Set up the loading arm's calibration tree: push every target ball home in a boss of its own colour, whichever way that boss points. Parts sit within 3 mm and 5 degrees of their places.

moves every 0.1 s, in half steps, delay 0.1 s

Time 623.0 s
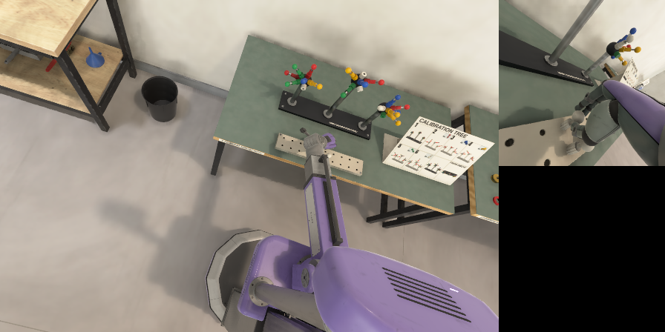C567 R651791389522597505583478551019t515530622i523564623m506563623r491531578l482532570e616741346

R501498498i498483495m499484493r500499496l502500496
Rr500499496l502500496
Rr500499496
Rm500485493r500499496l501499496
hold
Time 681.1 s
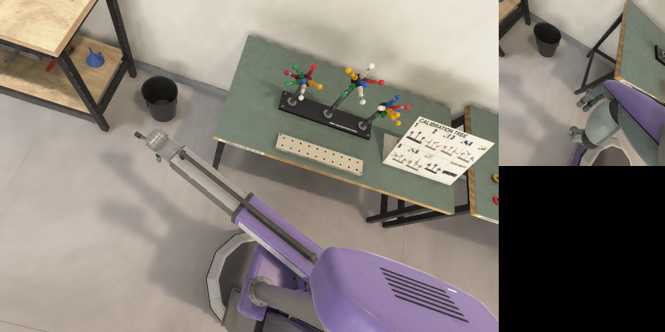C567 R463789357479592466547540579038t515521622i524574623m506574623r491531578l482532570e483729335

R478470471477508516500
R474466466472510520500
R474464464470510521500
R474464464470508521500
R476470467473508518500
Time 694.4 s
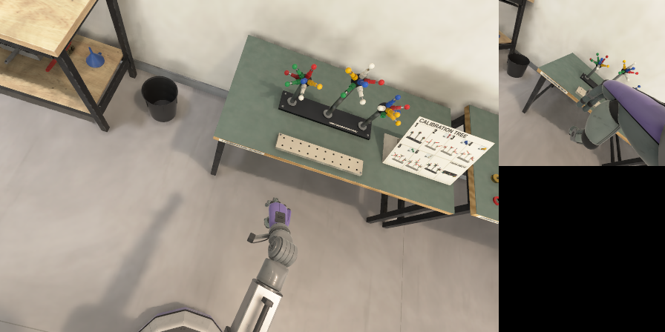C567 R566739292501599515524485596038t515521622i524574623m506574623r491531578l482532570e551697234

R560480489496540499500
R558480488497540501500
R558482485497540501500
R556484480497540501500
R558484478497540501500
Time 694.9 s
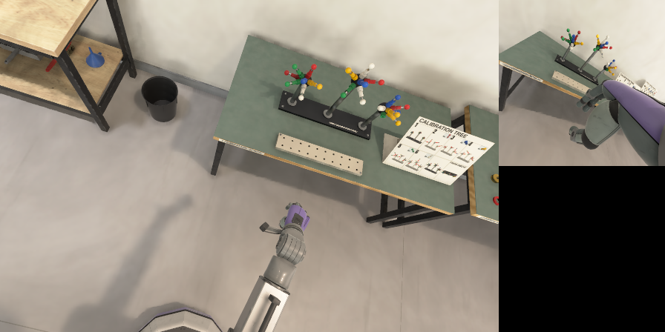C567 R581735289504599512556488582038t515521622i524574623m506574623r491531578l482532570e555692236

R558482478497540501500
R559482476497540501500
R559482476497540501500
R560482475496540502500
R560484475496540502500
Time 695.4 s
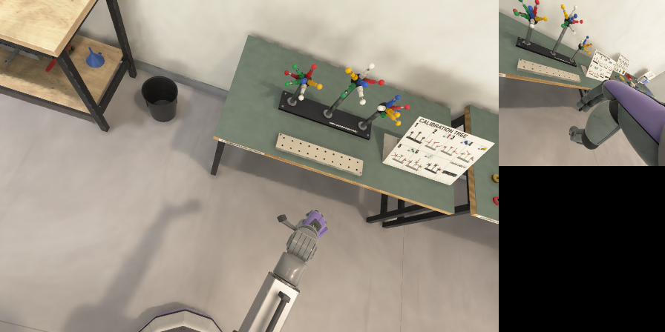C567 R596731283506599508581490557038t515521622i524574623m506574623r491531578l482532570e560688238

R560484475496540502500
R557484475497540501500
R559484476497540501500
R557484475498540503500
R557482475498540503500
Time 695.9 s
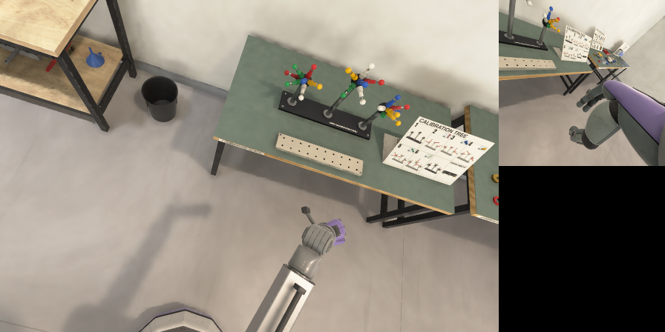C567 R612727277506600504597493525038t515521622i524574623m506574623r491531578l482532570e569684242

R557482475497540501500
R560484475497540501500
R557484475498538503500
R553484478498536503500
R546484480497532501500
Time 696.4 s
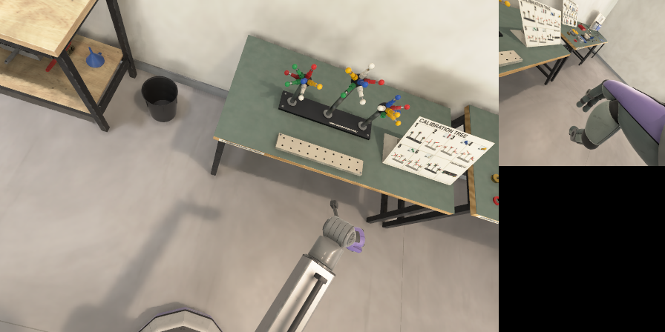C567 R627723271504600501599496490038t515521622i524574623m506574623r491531578l482532570e581679248

R537488484497526501500
R525492488499518502500
R518494490500512500500
R509496494500506500500
hold
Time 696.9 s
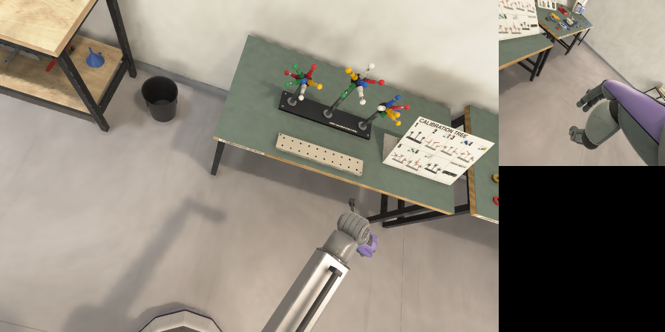C567 R634721268503600499596497472038t515521622i524574623m506574623r491531578l482532570e590676252

hold
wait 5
R499496497
B504498500
B508495500
B513491500
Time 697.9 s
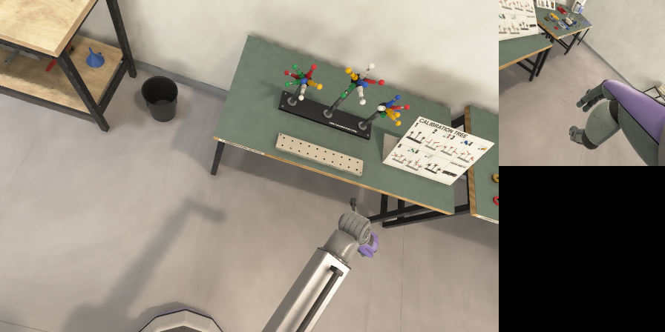C567 R635720268503600499596497472038t515521622i524574623m506574623r491531578l482532570e591676253

R501500498 B517489500
B521486500
B525484500
B529481500
B533478500
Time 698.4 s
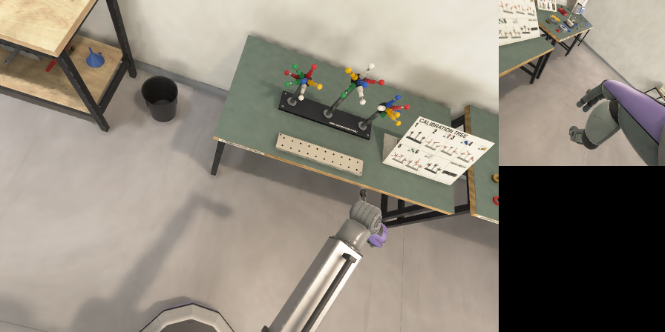C567 R646721276503600499596497472038t515521622i524574623m506574623r491531578l482532570e601676260

B537476500
B540474501
B543472501
B547469500
B549468500
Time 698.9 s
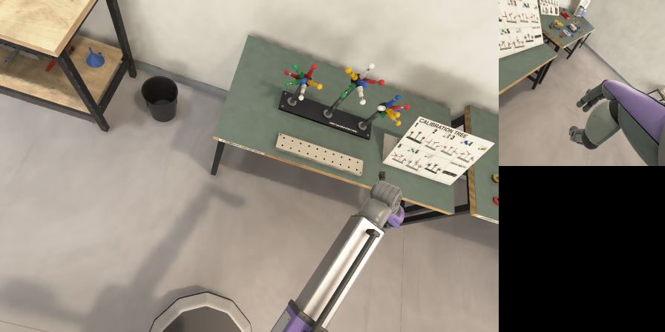C567 R665720293503600499596497472038t515521622i524574623m506574623r491531578l482532570e620676275

B551466500
B554464500
B557463500
B558463500
B559461500
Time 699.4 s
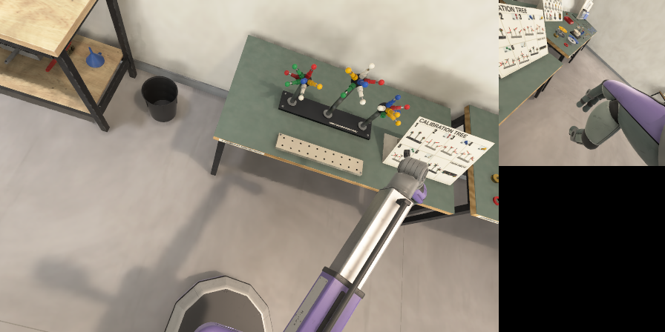C567 R693721314503600499596497472038t515521622i524574623m506574623r491531578l482532570e647676297

B561460501
B561460501
B563459500
B562460500
B563459500
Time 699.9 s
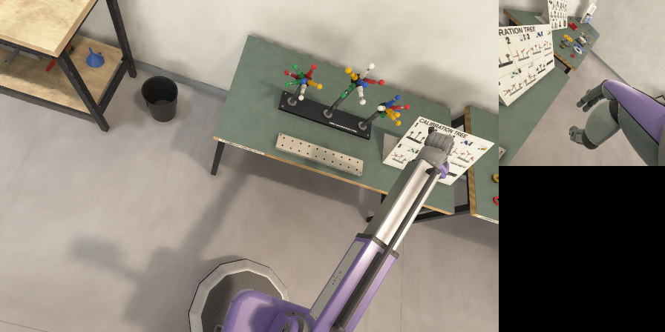C567 R724721339503600499596497472038t515521622i524574623m506574623r491531578l482532570e677676321

B561460500
B561460500
B560460500
B559461501
B558462501
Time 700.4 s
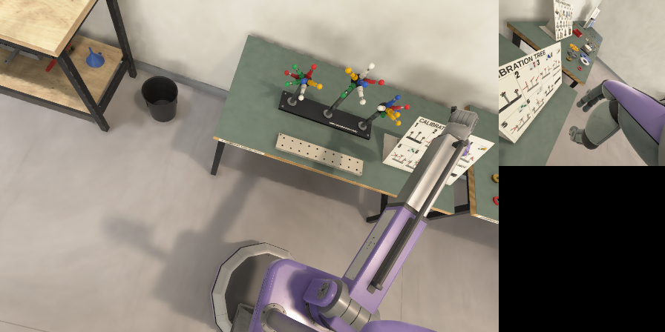C567 R755721364503600499596497472038t515521622i524574623m506574623r491531578l482532570e709676346

B556464500
B554465500
B551466500
B548468500
B546470500
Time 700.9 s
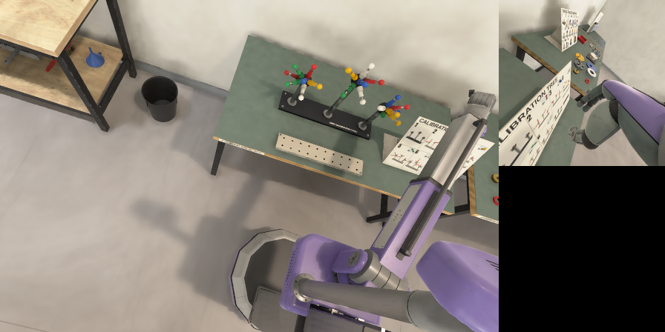C567 R783721386503600499596497472038t515521622i524574623m506574623r491531578l482532570e736676369

B542473500
B539474500
B536477501
B532480501
B528481500
